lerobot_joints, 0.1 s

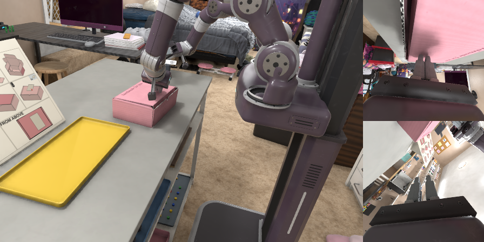R joints 33 55 32 62 -98 -92 65, 542 -238 962, 43 90 -4, -74 37 56, 16. L joints -5 35 21 107 -91 -44 13, 443 2 902, 14 -70 -70, 99 7 12, 5. Torso joints 698. Base. Camera 127 912 1283, 20 -86 -47, -96 -28 10
{"right_j1.pos": 33.0, "right_j2.pos": 54.7, "right_j3.pos": 32.1, "right_j4.pos": 62.4, "right_j5.pos": -97.6, "right_j6.pos": -92.1, "right_j7.pos": 64.7, "right_grip.pos": 17, "left_j1.pos": -4.7, "left_j2.pos": 35.3, "left_j3.pos": 21.4, "left_j4.pos": 107.1, "left_j5.pos": -90.5, "left_j6.pos": -43.8, "left_j7.pos": 13.1, "left_grip.pos": 6, "t1.pos": 697.7, "forward.pos": 0.0, "left.pos": 0.0, "turn_left.pos": 0.0}

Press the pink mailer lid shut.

{"right_j1.pos": 36.4, "right_j2.pos": 54.2, "right_j3.pos": 32.9, "right_j4.pos": 64.9, "right_j5.pos": -95.1, "right_j6.pos": -93.4, "right_j7.pos": 68.0, "right_grip.pos": 20, "left_j1.pos": -4.7, "left_j2.pos": 36.1, "left_j3.pos": 21.6, "left_j4.pos": 106.4, "left_j5.pos": -90.3, "left_j6.pos": -43.6, "left_j7.pos": 12.7, "left_grip.pos": 8, "t1.pos": 697.5, "forward.pos": 0.1, "left.pos": -0.1, "turn_left.pos": 0.0}
